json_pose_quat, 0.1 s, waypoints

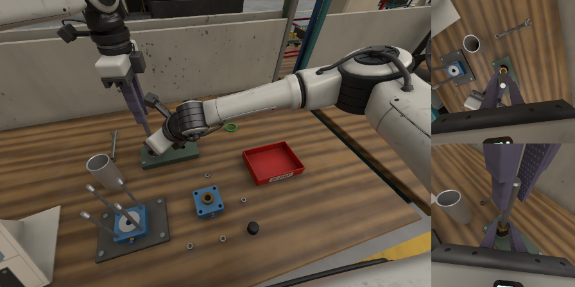R 560 101 75, 50 50 -71, 71 -71 0, 30. L 561 102 188, 0 0 -100, 99 -12 0, 25. Base. Camera 147 -16 494, 66 -14 -74, -20 -98 0
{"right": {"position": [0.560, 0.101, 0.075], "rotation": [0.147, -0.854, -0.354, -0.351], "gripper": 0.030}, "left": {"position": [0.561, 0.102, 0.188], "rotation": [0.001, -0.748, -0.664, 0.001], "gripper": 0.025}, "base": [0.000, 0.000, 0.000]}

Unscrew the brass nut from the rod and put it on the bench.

{"right": {"rotation": [0.148, -0.853, -0.354, -0.354], "gripper": 0.010}, "left": {"rotation": [0.001, -0.582, -0.813, 0.001], "gripper": 0.000}}
